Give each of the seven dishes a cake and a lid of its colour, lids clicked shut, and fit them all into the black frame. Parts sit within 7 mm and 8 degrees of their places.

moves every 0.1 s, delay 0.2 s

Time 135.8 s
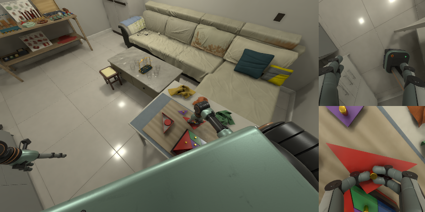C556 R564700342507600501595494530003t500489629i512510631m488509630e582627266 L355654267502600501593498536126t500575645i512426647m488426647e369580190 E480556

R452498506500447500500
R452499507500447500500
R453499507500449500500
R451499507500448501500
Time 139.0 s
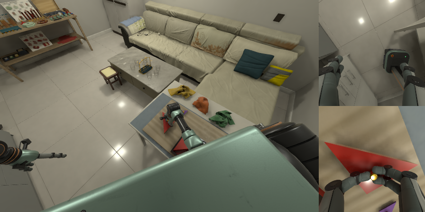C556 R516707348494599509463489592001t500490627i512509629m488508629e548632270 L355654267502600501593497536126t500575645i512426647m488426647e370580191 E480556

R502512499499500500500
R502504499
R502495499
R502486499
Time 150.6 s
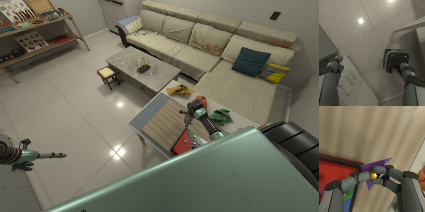C557 R553694340504600505533494594002t500489629i512511631m488505630e581628261 L355654266502600500593498536126t500575645i512426647m488426647e369579188 E480556

B463527431
B460530426
B458531424
B460530426
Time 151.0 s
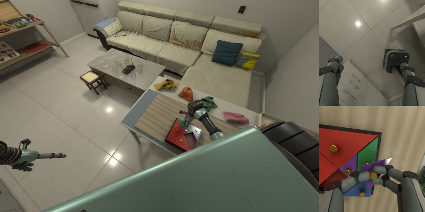C556 R552693341504600506533493594002t500489629i512511631m488505630e581628263 L355654267502600501593498536126t500575645i512426647m488426647e369579190 E480556

B462528429
B467524437
B471521446
B478515460
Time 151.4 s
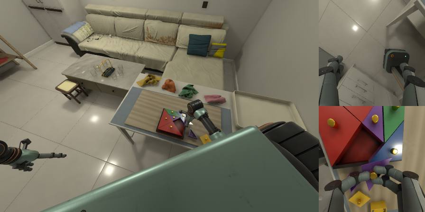C556 R553693342504600506533493594002t500489629i512511631m488505630e581628264 L355654267502600501593497536126t500575645i512426647m488426647e370580191 E480556

B486509475
B494504489
Ri500492495m500499499
hold
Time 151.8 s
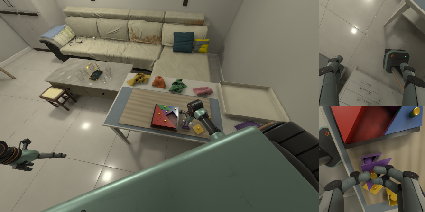C556 R553693342504600506533493594002t500489629i512511631m488505630e581628265 L355654268502600501593497536126t500575645i512426647m488426647e370580192 E480556

hold
hold
hold
hold
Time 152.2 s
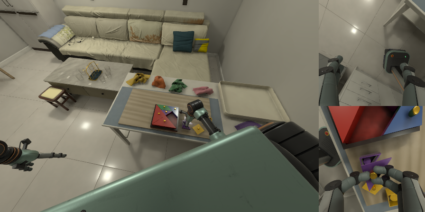C556 R553693341504600506533493594002t500489629i512511631m488505630e581628263 L355654267502600501593498536126t500575645i512426647m488426647e370579190 E480556

hold
hold
R501501500
R500505498503501498500
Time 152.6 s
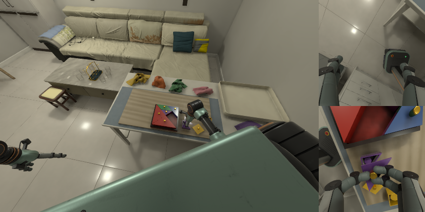C556 R553693341504600506533493594002t500489629i512511631m488505630e581628263 L355654267502600501593498536126t500575645i512426647m488426647e370580190 E480556

R498511496506501496500
R497514494508501494500
R497515495508501493500
R498514496507502494500
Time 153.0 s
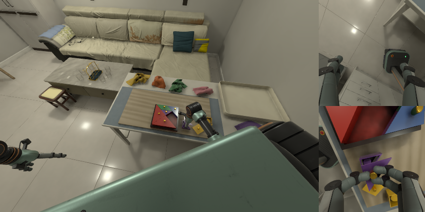C556 R552697340509599512533486593002t500489629i512511631m488505630e577630259 L355654267502600501593498536126t500575645i512426647m488426647e370579190 E480556

R499514497506501495500
R500511498i500492494m500499500
R501508499
R501504499
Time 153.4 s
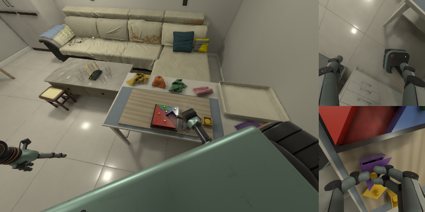C556 R552703340516597520533476591002t500489629i512511631m488505630e571631254 L355654267502600501593498536126t500575645i512426647m488426647e370580190 E480556

R499503499
R498502497500501501500
R497501496499501503500
R499502497496500507500
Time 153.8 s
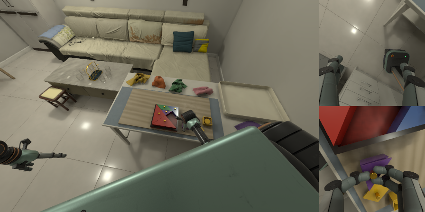C556 R551705339516597520534476591002t500489629i512511630m488505630e570632253 L355654267502600501593498536126t500575645i512426647m488426647e370580190 E480556

R502503500494499509500
R503503501494500509500
R502504500496500507500
R501507499t500504498i500491494m500499500
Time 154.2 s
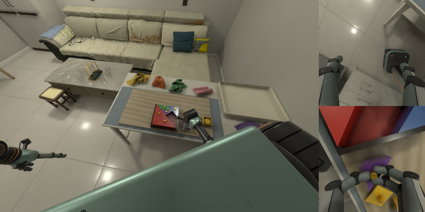C556 R550706339505599513535486592002t500489628i512511630m488505630e575630257 L355654267502600501593498536126t500575645i512426647m488426647e370580190 E480556

R500510498499500501500t500505498i500490494m500498500
R500513498
R501515498t500507498i500492498m500495498
R501516498
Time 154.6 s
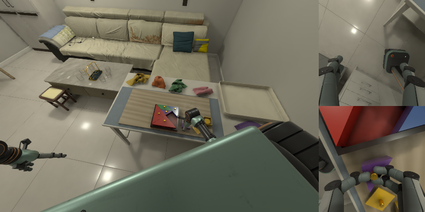C556 R551707340502599512536488593001t500490626i512511629m488505629e576630260 L355655267502600501593497536126t500575645i512426647m488426647e370580191 E480556

R501514499t500506499
R501506499
R501497499
R501491499
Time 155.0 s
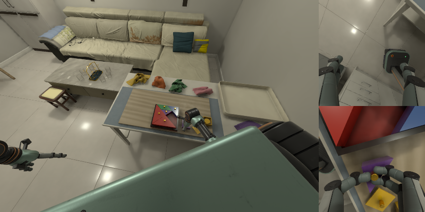C556 R551707340502599512536488593000t500490626i512511629m488505628e576630260 L355655268502600501593497536126t500575645i512426647m488426647e370580192 E480556

R499484499500501500500t500507497
R495473500500505500500t500505497i500494497m500498498
R489467502500512500500
R478470507500523500500
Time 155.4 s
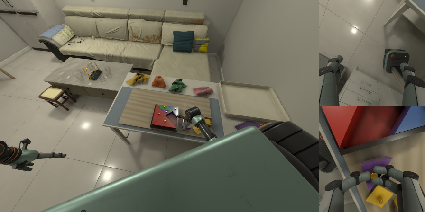C556 R549701339502599511538489592001t500490628i512511631m488504630e577630257 L355654267502600501593498536126t500575645i512426647m488426647e370579190 E480556

R468480510500532500500i500493497m500496498
R462490512500537499500t500506496i500492496m500496497
R462497512500537499500t500507496i500491495m500495497
R471499508500529500500
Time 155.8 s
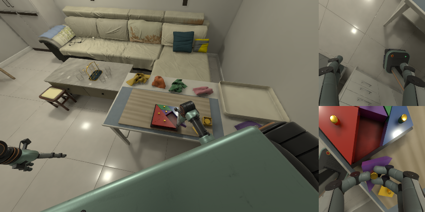C556 R538692343507599509572489568001t500490628i512511631m488505629e562633262 L355654267502600501593498536126t500575645i512426647m488426647e370580190 E480556

R483499505500519500500t500508495
R494499502500509500500
R499499500
hold
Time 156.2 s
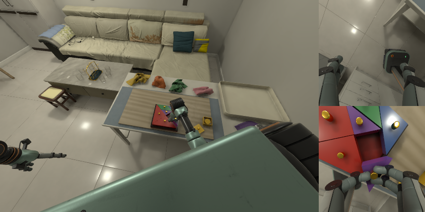C556 R530692345510599506590489543001t500490628i512511631m488504629e552633265 L355654267502600501593498536126t500575645i512426647m488426647e370579190 E480556

hold
R500502499502499501500
R500504499503499501500
R501505499502499501500
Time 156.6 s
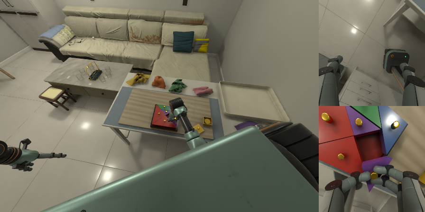C556 R529692345509599507589489543000t500490628i512511631m488504629e551633265 L355654267502600501593498536126t500575645i512426647m488426647e370579190 E480556

R502506499
R503508499
R502510500
R502511499
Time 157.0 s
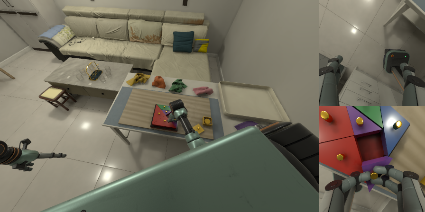C556 R529695345508599509589489544000t500490628i512511631m488504629e552633264 L355654267502600501593498536126t500575645i512426647m488426647e370579190 E480556

R501512497
R501511496
R501509497
R502508498
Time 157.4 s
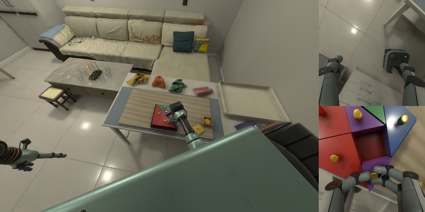C556 R529701344508599509589489544000t500490628i512511631m488504629e552633263 L355654267502600501593498536126t500575645i512426647m488426647e370579190 E480556

R502509499t500506497i500493497m500497499
Rt500502499i500497499m500499500
Rt500499500i500501500m500501500
Rt500497500i500502500m500502500
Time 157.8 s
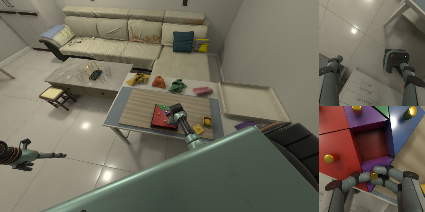C556 R530703345508599509589488544000t500490628i512511630m488504629e552633264 L355654267502600501593497536126t500575645i512426647m488426647e370579191 E480556

Rt500496500i500503500m500504500
Rt500495501i500504501m500505501
Rt500491502i500508500m500514501
Rt500490504m500516503
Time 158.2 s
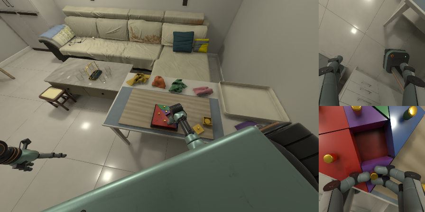C556 R530703344508599509589489544005t500488626i512514630m488506628e552633264 L355654267502600501593497536126t500575645i512426647m488426647e370580190 E480556

Rt500489504i500507500m500516502
Rt500490505m500507502
Rt500489504i500501500m500506501
R501498499t500489504i500498500m500503501
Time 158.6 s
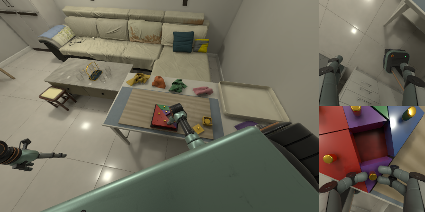C556 R530703345508599509589489544022t500482627i512522630m488521630e552633264 L355654267502600501593498536126t500575645i512426647m488426647e370580190 E480556

R500492498t500489505
R499485498m500499500
R500481499t500500501m500497500
R501486499t500506499
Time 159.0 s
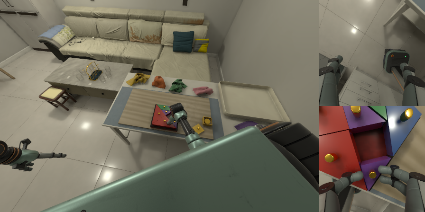C556 R530700344508599509589489544033t500471632i512520630m488523631e552633263 L355654267502600501593498536126t500575645i512426647m488426647e370579190 E480556

Rt500508498
hold
Rm500499500
R503500500t500503499i500498500m500497500
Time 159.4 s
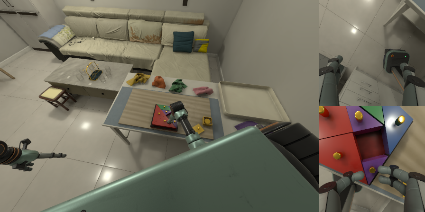C556 R530697344508599509589489544025t500478630i512520630m488520631e552633263 L355654267502600501593498536126t500575645i512426647m488426647e370579190 E480556

R511500497t500500499m500498500
R522501494500501500500t500503498i500496499m500496499
R540501491498502501500t500500499i500499500m500499500
R555500489497503501500t500504499i500497499m500497499
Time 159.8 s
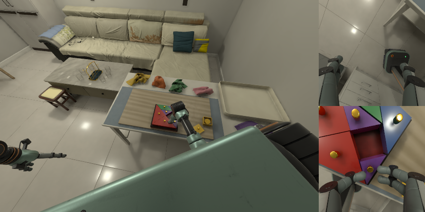C556 R534697343508599509589489543021t500480629i512518630m488518630e557633262 L355655267502600501593497536126t500575645i512426647m488426647e370579190 E480556

R565499487497504501500t500500501i500499500m500499500
R565500487497504501500t500503499i500497499m500497499
R564506487497504501500t500500501i500501501m500501501
R559514487497503501500
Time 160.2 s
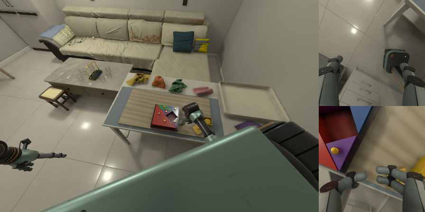C556 R558697338508600504591491539017t500482629i512516630m488516630e582628261 L355654267502600501593498536126t500575645i512426647m488426647e369579190 E480556

R545520489498502501500m500502501
R530520493499502501500
R515513496
R505505498
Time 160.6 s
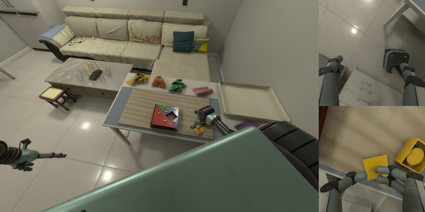C556 R577705334506600501593494536018t500482629i512517631m488517631e597620261 L355654267502600501593498536126t500575645i512426647m488426647e369580190 E480556

R501500499
hold
hold
hold
hold
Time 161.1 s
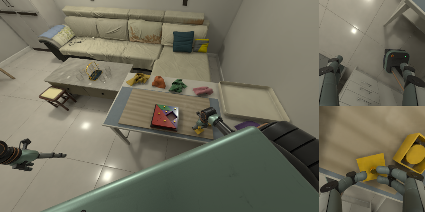C556 R578706334506600501593494536018t500482629i512517631m488517631e597620261 L355654267502600501593498536126t500575645i512426647m488426647e370580190 E480556

R500500498
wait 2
R500499500
hold
R501502500
R501507499
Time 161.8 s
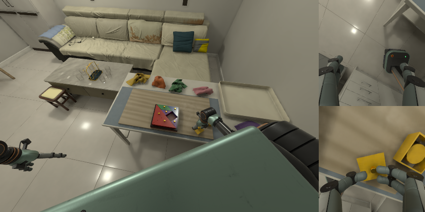C556 R578706334506600501593494536018t500482629i512517631m488517631e597620260 L355654267502600501593498536126t500575645i512426647m488426647e370580190 E480556

R500511498
R500511498
R501509499t500502500i500499500m500499500
R501506500t500504498i500497498m500497498
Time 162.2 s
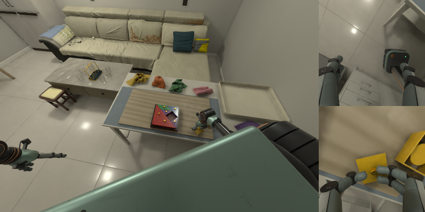C556 R578710333506600501593494536018t500482629i512517631m488517631e595621260 L355654267502600501593498536126t500575645i512426647m488426647e370580190 E480556

R501504500t500505500i500495500m500495500
Ri500495500m500495500
R501500499t500503501i500496501m500496501
Rt500503500i500495500m500501500
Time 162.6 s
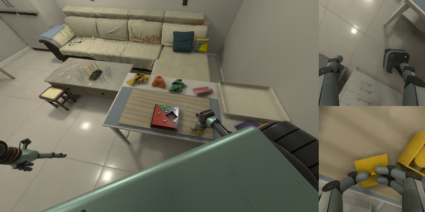C556 R578712333506600501593494536010t500486629i512513630m488514630e594622261 L355654267502600501593498536126t500575645i512426647m488426647e370580190 E480556

Rt500503500i500499500
Rt500504500i500501500
Rt500500499i500498499m500497499
Rt500503497i500495497m500494498
Ri500493497m500493498
R501499499t500504497m500495498
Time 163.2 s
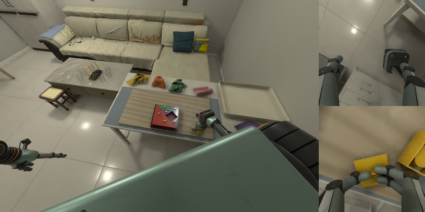C556 R578712333506600501593494536007t500489629i512512631m488513630e594622261 L355654267502600501593498536126t500575645i512426647m488426647e370580190 E480556

R501494499t500505497
R501484499
R506475503500505500500
R517471509500515500500
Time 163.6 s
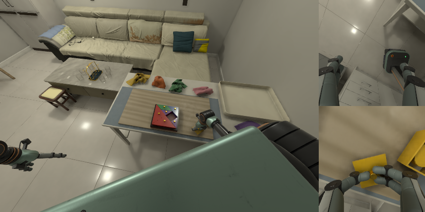C556 R578710333506600501593494536004t500489629i512509630m488511630e596621260 L355654267502600501593498536126t500575645i512426647m488426647e370580190 E480556

R531476519500528500500t500506497i500495498m500495498
R544486528500541500500t500507496i500494497m500494497
R545494530500542500500i500493497m500493497
R534497523500533500500t500507496
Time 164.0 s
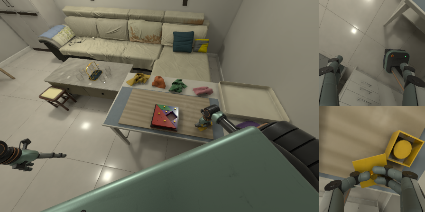C556 R587700339507600499599493508004t500489629i512509630m488511630e605614268 L355654267502600501593498536126t500575645i512426647m488426647e370580191 E480556

R520498513500520500500t500508496
hold
hold
hold
